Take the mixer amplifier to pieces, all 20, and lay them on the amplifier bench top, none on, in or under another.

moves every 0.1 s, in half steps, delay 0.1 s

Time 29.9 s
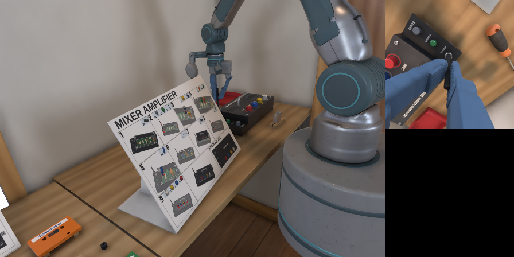C526 R519589500500600500400500508006e561462441

R500500492500398500500
R500500492500422500515
R501500494500462500511
hold
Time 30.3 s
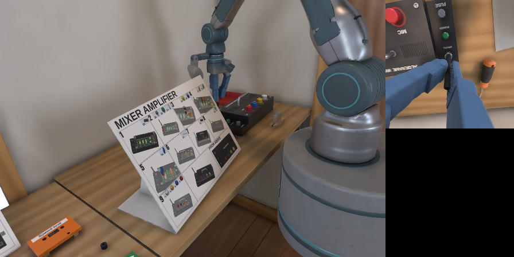C526 R519589499500600500415500447014e561462441

hold
hold
hold
R499498497502522501500
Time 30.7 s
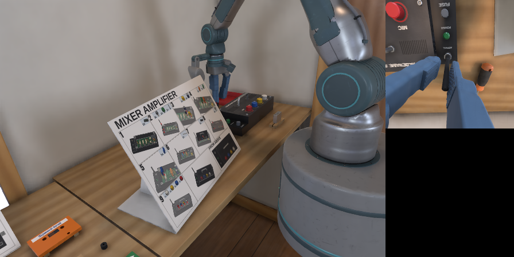C526 R519589499500600500416500446018e561462441

R496498500502564501500
R495496502500592500500
R497496503500602500500
R502498502500602500500
